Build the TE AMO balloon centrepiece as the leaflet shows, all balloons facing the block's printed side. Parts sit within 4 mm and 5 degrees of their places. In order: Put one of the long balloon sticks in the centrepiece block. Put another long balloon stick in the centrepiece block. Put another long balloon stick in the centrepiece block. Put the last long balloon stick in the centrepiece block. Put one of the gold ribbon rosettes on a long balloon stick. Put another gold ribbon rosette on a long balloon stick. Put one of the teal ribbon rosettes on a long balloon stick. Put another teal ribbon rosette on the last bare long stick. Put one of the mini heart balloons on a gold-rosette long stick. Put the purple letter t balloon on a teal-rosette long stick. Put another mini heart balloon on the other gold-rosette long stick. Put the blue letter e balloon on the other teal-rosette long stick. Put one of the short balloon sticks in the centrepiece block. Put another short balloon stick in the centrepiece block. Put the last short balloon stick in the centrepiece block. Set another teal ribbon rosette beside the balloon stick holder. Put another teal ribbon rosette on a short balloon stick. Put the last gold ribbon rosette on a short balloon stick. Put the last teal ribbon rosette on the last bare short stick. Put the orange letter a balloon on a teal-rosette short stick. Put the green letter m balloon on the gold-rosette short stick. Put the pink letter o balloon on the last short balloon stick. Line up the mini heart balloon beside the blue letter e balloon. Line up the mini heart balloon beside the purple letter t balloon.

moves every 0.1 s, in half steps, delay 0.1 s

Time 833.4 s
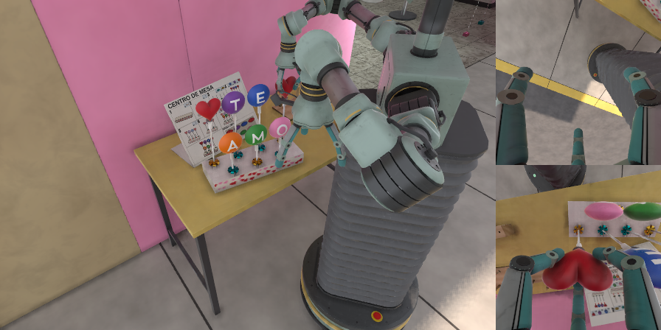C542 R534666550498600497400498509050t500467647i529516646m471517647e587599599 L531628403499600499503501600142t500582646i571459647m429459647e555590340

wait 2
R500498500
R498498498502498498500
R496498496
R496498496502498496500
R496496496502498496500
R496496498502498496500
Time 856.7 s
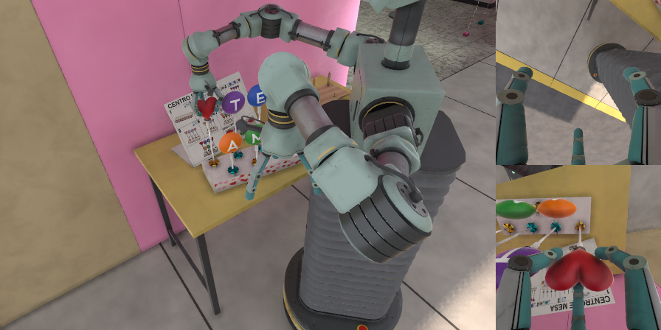C542 R457665515501600505401500512064t500461647i534520647m464521647e519600546 L513628380500600499494501600142t500582646i571459647m429459647e542590320

hold
hold
hold
Rm500500499
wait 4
R504498504496500500500
R502498506494498500500
R503498508492498501500
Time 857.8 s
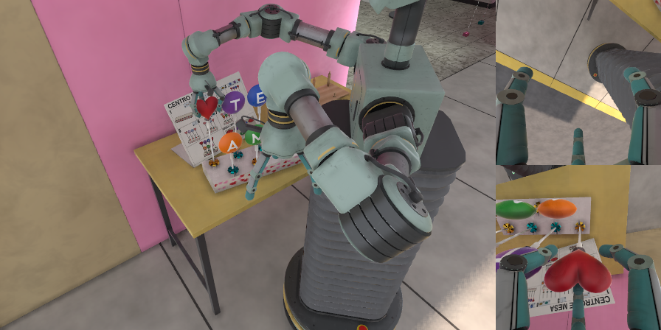C542 R457665515501600504401500512072t500456647i538522646m462522646e519600546 L513628380500600499494501600142t500582646i571459647m429459647e542590320

R503498510492498501500
R505498510492498501500
R505498510492498501500
hold
hold
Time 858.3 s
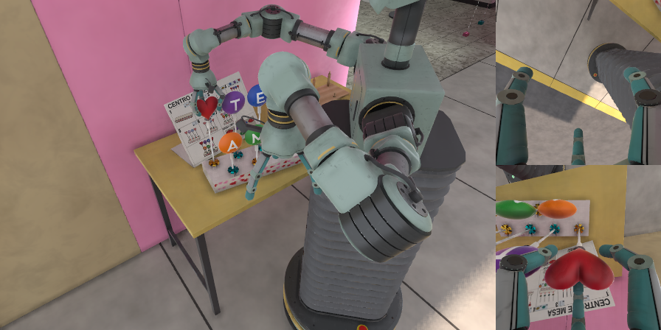C542 R457665517500600498401501511072t500456647i538522646m462522646e520601549 L513628380500600499494501600142t500582646i571459647m429459647e542590320

hold
Rt500504500i496498500m503498500
Rt500505500m504498500
Rt500505500i496498500m504498500
Rt500505500i496497500m504498500
Rt500505500i496497500m504498500
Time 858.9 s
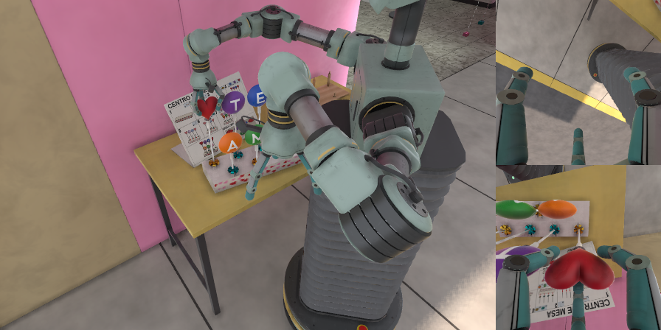C542 R457665517500600498401501510065t500460647i535520647m464521646e521602549 L513628380500600499494501600142t500582646i571459647m429459647e542590320

Rt500505500i496497500m504498500
Rt500505500i496498500m504498500
Rt500505500i496498500m504498500
Rt500505500i496498500m504498500
Rt500505500i496498500m504498500
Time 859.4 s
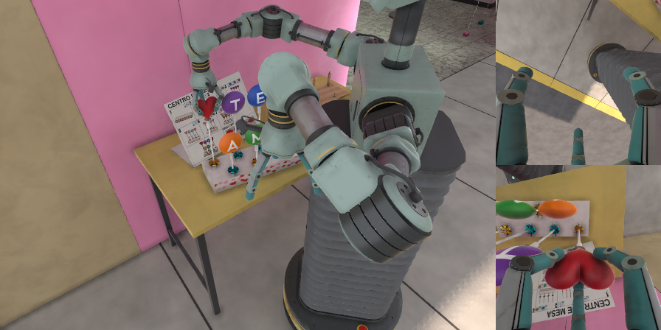C542 R457665517500600498401501511052t500468647i530517647m470518646e521602549 L513628380500600499494501600142t500582646i571459647m429459647e542590320

Rt500501500i499500500m500499500
Rt500504499i496498499m504497499
hold
Rt500505498i495497498m506496498
hold
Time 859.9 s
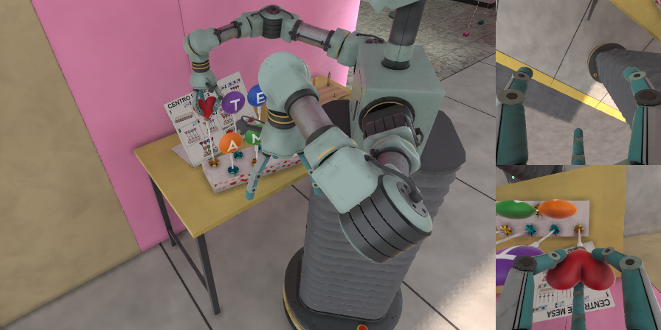C542 R457665517500600498401501511048t500470647i528516647m470517647e521602549 L513628380500600499494501600142t500582646i571459647m429459647e542590320

Ri496498499
Rm505497499
hold
hold
hold
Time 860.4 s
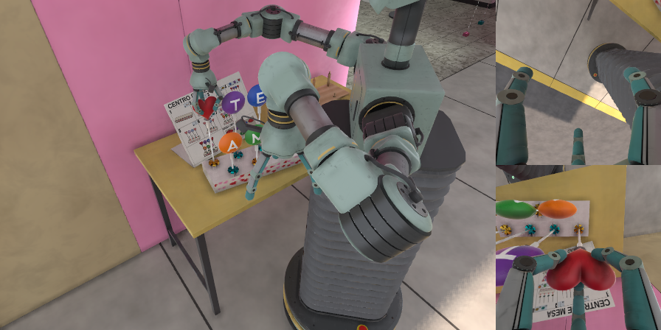C542 R457665517500600498401501511047t500471646i527515646m471518647e521602549 L513628380500600499494501600142t500582646i571459647m429459647e542590320

hold
R510498497500500502500i495499499m505496499
R514498493502500504500
R519498491504500506500
R519500489506500506500
R521500489506500506500
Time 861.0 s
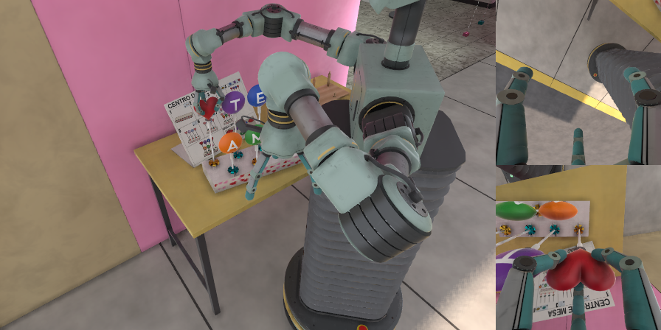C542 R459665516498600499401498511047t500471646i527516646m470517647e521601550 L513628380500600499494501600142t500582646i571459647m429459647e542590320

R519500489506500506500
R516498493
hold
Rt500503499i496499499
hold
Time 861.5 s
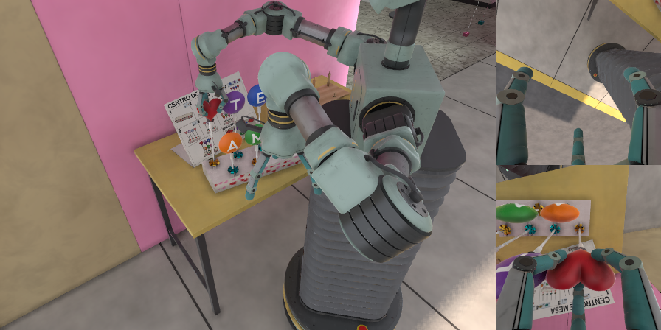C542 R461665514495600503401495510047t500471646i527516646m470517647e522599551 L513628380500600499494501600142t500582646i571459647m429459647e542590320

hold
hold
hold
R504498500
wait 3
R504496502
hold
hold
R500496504498498498500
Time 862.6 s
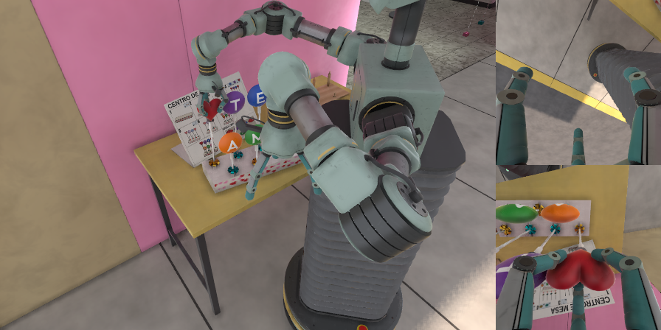C542 R461665514496600503401495510047t500471646i526516646m470518647e523599551 L513628380500600499494501600142t500582646i571459647m429459647e542590320

R496496504
R494498504498498496500
R492498503498500494500
R492498503498500494500
R492498505
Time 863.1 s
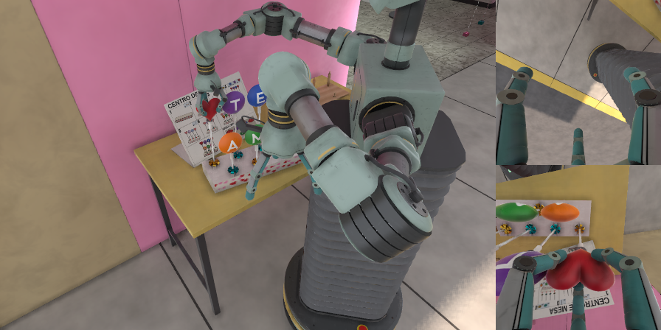C542 R460665514498600502400497510047t500471646i526516646m470517647e522600550 L513628380499600499494501600142t500582646i571459647m429459647e542590320

R492498505498498496500
R492498505498500496500
R496498504
R500498504500500498500
hold
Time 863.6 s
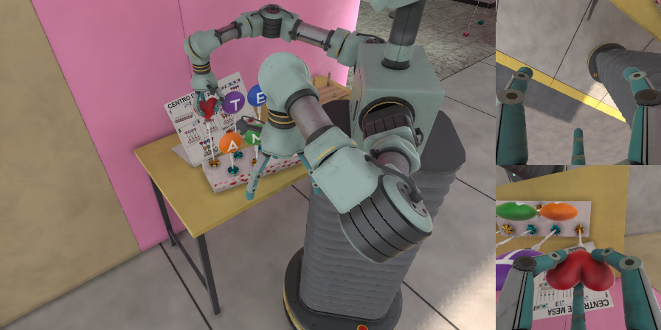C542 R458665515501600501400501509047t500471646i526516646m470517647e520601548 L513628380499600499494501600142t500582646i571459647m429459647e542590320

hold
hold
R500498504500500498500t500502500m507497498
R498498506
hold
hold
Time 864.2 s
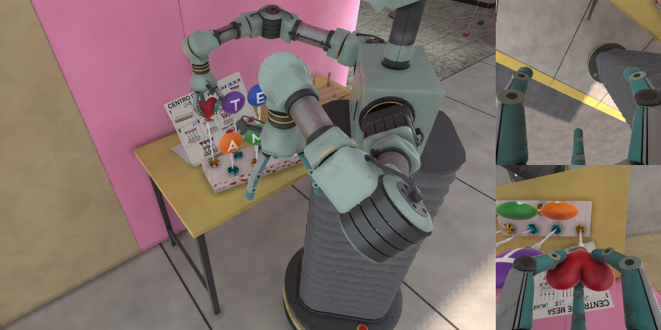C542 R458665515502600501400502509047t500471647i527516646m470518647e519601547 L513628380499600499494501600142t500582646i571459647m429459647e542590320

hold
hold
R502498502502500498500
hold
R500498502504500498500
R502498502502500498500
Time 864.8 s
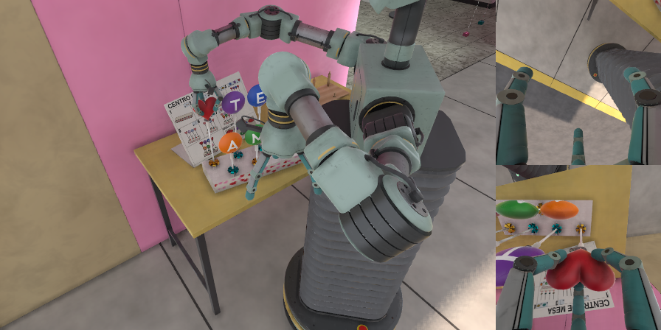C542 R457665515503600502400503509047t500471647i527516646m470518647e519601546 L513628380499600499494501600142t500582646i571459647m429459647e542590320

hold
hold
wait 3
Ri497500500m505497499
Rt500501500i498500500m503498499
Ri499500500m501499500
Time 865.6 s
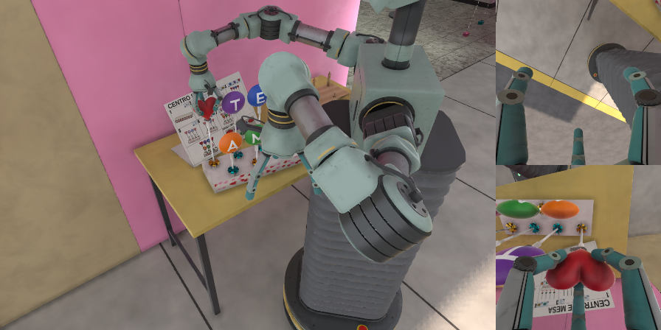C542 R457665516504600502401504509047t500471647i527516647m470518647e519601545 L513628380499600499494501600142t500582646i571459647m429459647e542590320

Rt500499500i501500500m499500500
hold
hold
Rt500499500i501501500m500501500
Rt500498500i502502500m499501500
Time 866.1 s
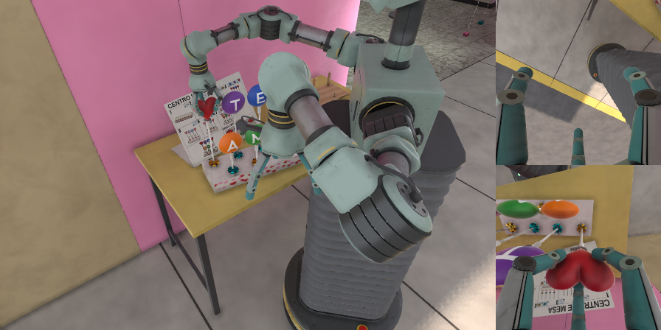C542 R457665515504600503401504509049t500470647i528516647m469518647e519601545 L513628380500600499494501600142t500582646i571459647m429459647e542590320

Rm498501500
Rt500497500i501501500m499500500
Rm501499500
Rt500495500i503501500m500500499
Rt500489500i509505500m494503500
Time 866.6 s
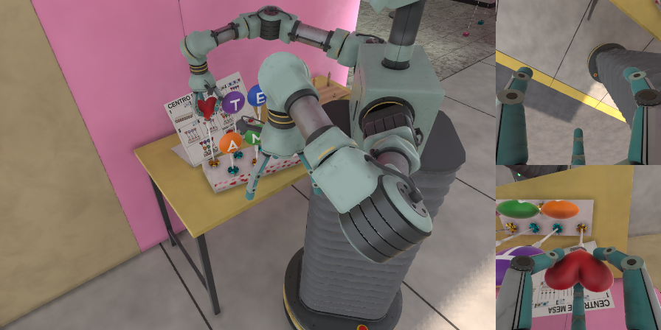C542 R457665515504600502401504509054t500467647i529517647m468519647e519601545 L513628380500600499494501600142t500582646i571459647m429459647e542590320

hold
Rm494503500
hold
hold
hold
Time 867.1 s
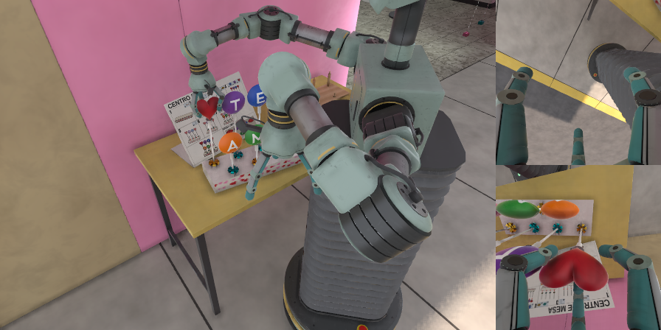C542 R457665515504600502401504509072t500456647i538522647m462522647e519601545 L513628380500600499494501600142t500582646i571459647m429459647e542590320

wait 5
R504498502498500502500
R506498504496500504500
R506498506494500506500
R506498506494500506500
R507496508495500508500
R507496508495500508500
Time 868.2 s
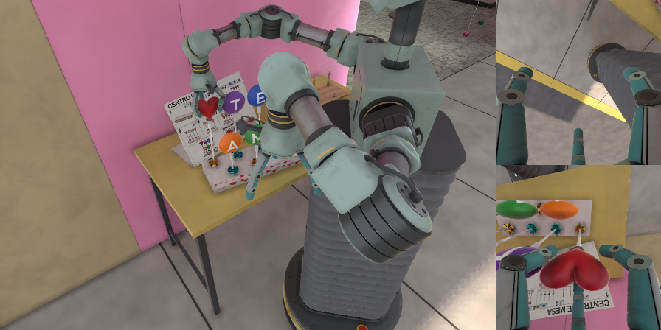C542 R458665516501600500400501509072t500456647i538522647m462522647e520601548 L513628380500600499494501600142t500582646i571459647m429459647e542590320

hold
R506498506496500506500
R506498506496500504500
hold
hold
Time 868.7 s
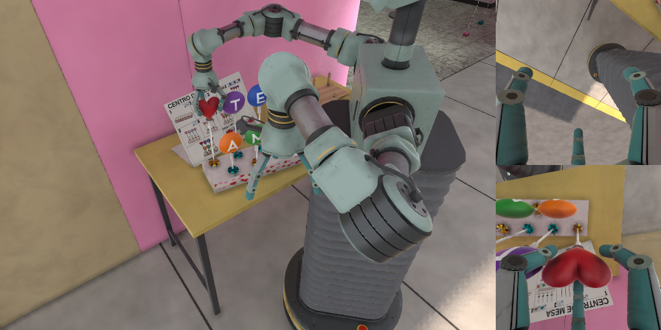C542 R458665517497600498400497509072t500456647i538522647m462522647e522601552 L513628380500600499494501600142t500582646i571459647m429459647e542590320

hold
hold
Rt500505500i495497500m504497500
hold
Rt500505500m504498500
Rt500506500i495497500m504498500
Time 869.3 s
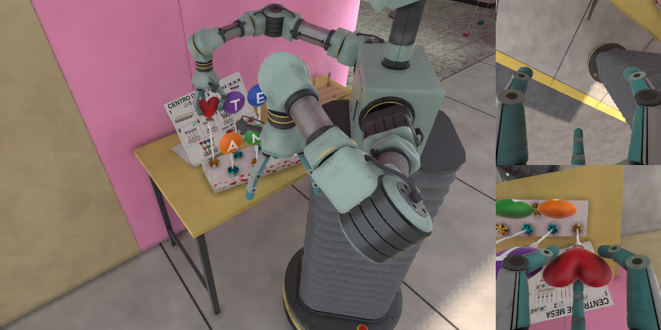C542 R458665517496600497400497509066t500459647i535520647m464521647e523601553 L513628380500600499494501600142t500582646i571459647m429459647e542590320

Rt500506500i495497500m504498500
Rt500506500i495497500m504498500
Rt500506500i495497500m504498500
Rt500506500i495497500m504497500
Rt500506500i495497500m504497500
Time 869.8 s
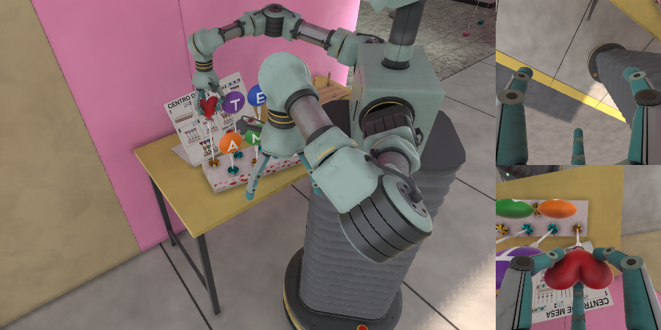C542 R458665517496600497400497509050t500469647i528516647m469518647e523601553 L513628380500600499494501600142t500582646i571459647m429459647e542590320

Rt500501500i499499500m501499500
Rt500504498i495498498m505497498
Rm506497498
hold
Ri497499499m505497499
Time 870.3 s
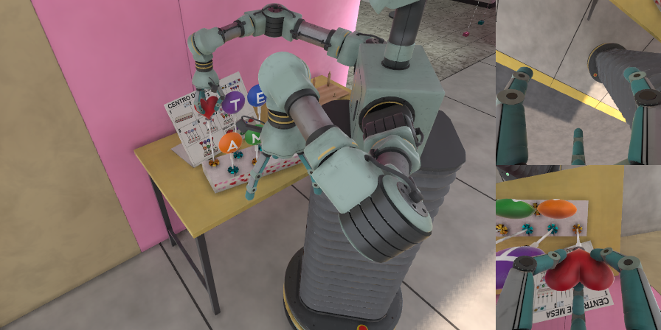C542 R458665517496600497400497509046t500471646i526515647m470518647e523601553 L513628380500600499494501600142t500582646i571459647m429459647e542590320

hold
Ri496499499
hold
hold
R506498496502500502500
R509498491504500502500
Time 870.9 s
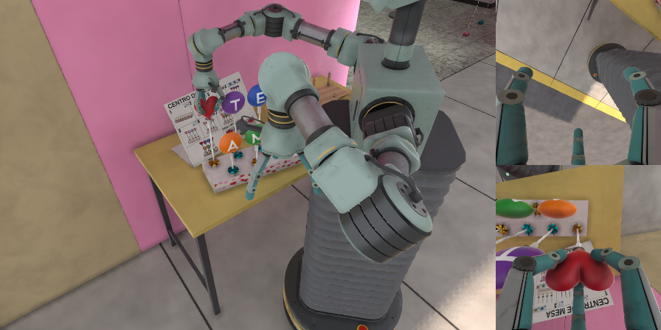C542 R458665517496600497400497509047t500471646i526515647m470518647e523601553 L513628380500600499494501600142t500582646i571459647m429459647e542590320

R513498487506500502500
R515498487506500502500
R515498487506500502500
R513498489506502502500
R510498493
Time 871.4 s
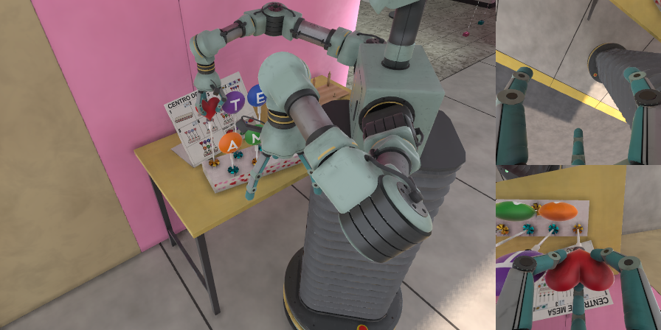C542 R460665515495600501401495509047t500471646i526515647m470518647e523600552 L513628380500600499494501600142t500582646i571459647m429459647e542590320

hold
hold
hold
R500498502
R494496504498500498500
R490496507498500496500t500502500i496500499m505496499
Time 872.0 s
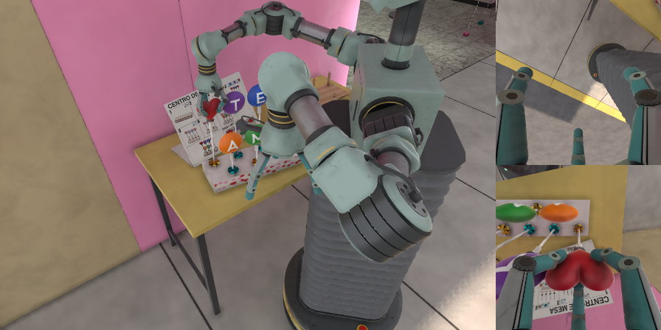C542 R461665514495600503401495510047t500471646i526515647m470518647e522599551 L513628380500600499494501600142t500582646i571459647m429459647e542590320

R489496509498500494500
R489498509
R489498509500500496500
hold
R498498504500500498500
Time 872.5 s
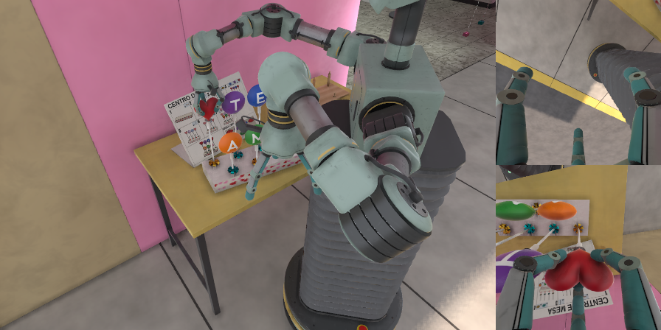C542 R458665515498600502401498510047t500471647i525515646m469517647e520600548 L513628380500600499494501600142t500582646i571459647m429459647e542590320

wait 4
Ri498500500m504497499
Rt500501500i499500500m503498499
Rm501499500
Rt500499500i501500500m499500500
Rt500498500i502501500m498501500
hold
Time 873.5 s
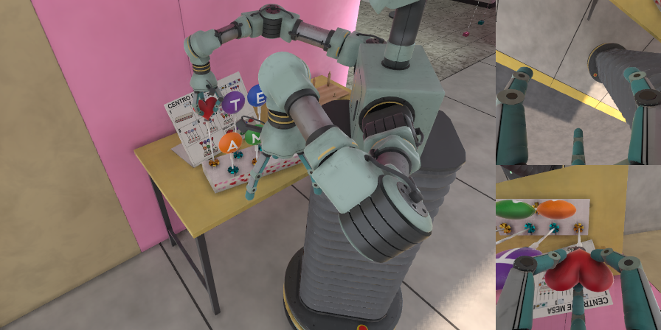C542 R457665515499600502401499510048t500470647i526515647m468518647e520601548 L513628380500600499494501600142t500582646i571459647m429459647e542590320

hold
Rt500496500i502502500m499501500
Ri502501500m501500500
Ri502501500m503499500
hold
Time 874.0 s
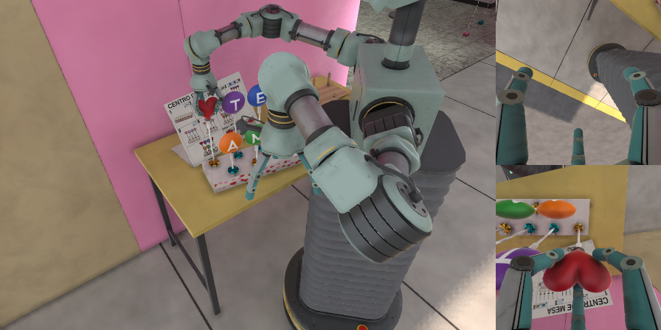C542 R457665515499600502401499510055t500465647i529517647m467519647e520601548 L513628380500600499494501600142t500582646i571459647m429459647e542590320

Ri501500500
hold
hold
hold
R500498502
hold
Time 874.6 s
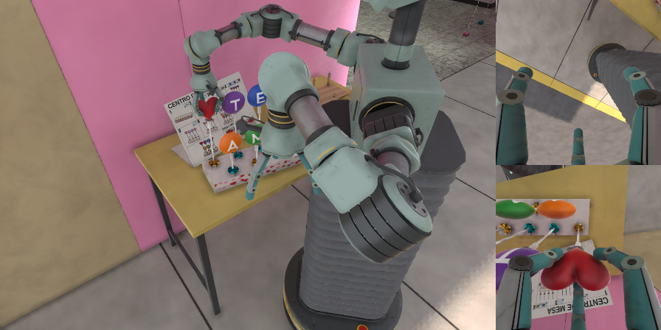C542 R457665515499600502401499510054t500465647i530517647m470518647e520601548 L513628380499600499494501600142t500582646i571459647m429459647e542590320

R498498500
R498498500
R498498500
R498496500
hold
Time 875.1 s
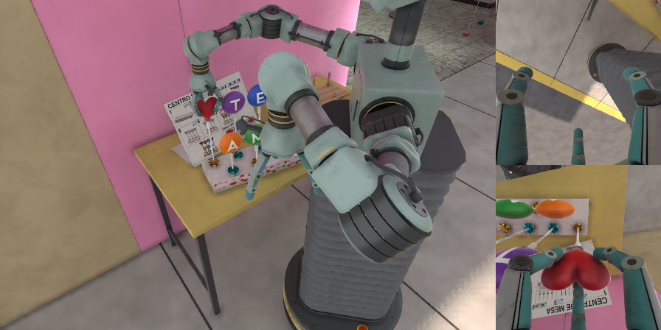C542 R456665515499600502401499510054t500465647i530517647m470518647e520601547 L513628380500600499494501600142t500582646i571459647m429459647e542590320

hold
hold
R504498502
hold
hold
hold
Rt500499500i502501500m499501500
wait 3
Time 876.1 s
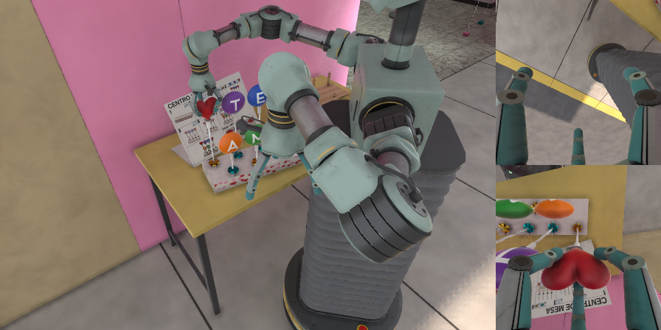C542 R456665515499600502401499510055t500464647i531518647m469518647e519601547 L513628380500600499494501600142t500582646i571459647m429459647e542590320

Rt500498500i502501500m498501500
hold
hold
hold
Rt500497500i503501500m497501500
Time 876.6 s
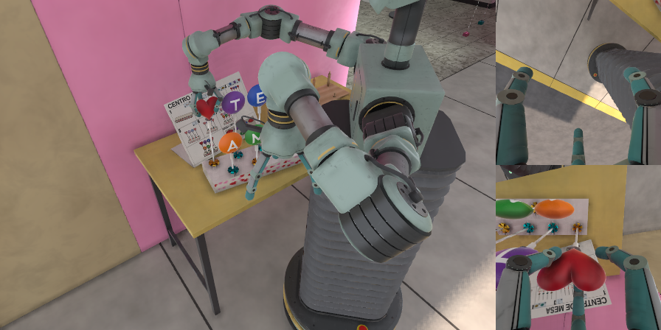C542 R456665515499600502401499510060t500462647i533519647m467519647e519601547 L513628380500600499494501600142t500582646i571459647m429459647e542590320

hold
Ri502501500
hold
Rt500496500i503502500m496502500
hold
Ri503502500
hold
